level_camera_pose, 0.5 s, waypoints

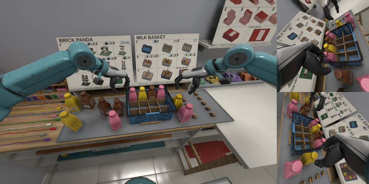R 235 320 352, 1 100 0, -78 1 62, 47, tips 15 16 125, 22 78 125, 4 78 125. L -88 313 350, 0 100 2, -75 2 -66, 44, tips 15 -17 124, 21 -76 126, 4 -76 126. Camera 515, 0 69 72, 100 0 0
R559580338501600500422501562047t500500500i500500500m500500500 L478578337500600502425502434044t500500500i500500500m500500500

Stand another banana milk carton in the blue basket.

R557590338500600500421500562047m500499500 L472588330500600500422500438044t500501500
